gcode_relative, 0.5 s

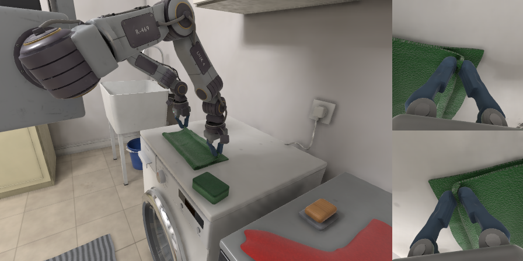R 462 -226 42, 16 -4 -99, -96 23 -16, 4. L 527 39 43, 15 -3 -99, 96 -23 16, 4. Base. Camera -42 -631 399, 64 66 -40, 73 -68 5

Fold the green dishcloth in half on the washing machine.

T1 G91 G1 X1.2 Y-0.3 Z-0.4 A0.0 B0.0 C0.0 S5.4
T2 G91 G1 X1.2 Y-0.2 Z-0.7 A-0.3 B-0.2 C0.1 S0.0
